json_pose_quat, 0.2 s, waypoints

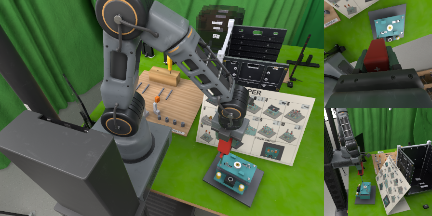R 160 -309 279, 17 -4 -98, -22 -98 0, 42. Base. Camera -291 -300 851, 63 31 -71, 37 -93 -7
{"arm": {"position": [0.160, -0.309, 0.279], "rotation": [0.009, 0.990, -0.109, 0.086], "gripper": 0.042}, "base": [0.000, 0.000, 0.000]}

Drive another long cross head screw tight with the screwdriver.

{"arm": {"position": [0.157, -0.323, 0.306], "rotation": [0.012, 0.990, -0.112, 0.085], "gripper": 0.032}}
